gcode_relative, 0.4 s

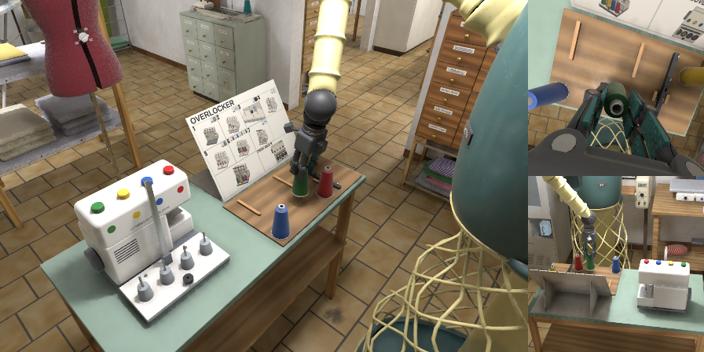R 557 -172 147, 16 -8 -98, -42 -91 0, 35. Camera 402 704 794, 24 -76 -61, -95 -30 0

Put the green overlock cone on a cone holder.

G91 G1 X59.4 Y64.3 Z23.6 A0.0 B0.0 C0.0 S27.5
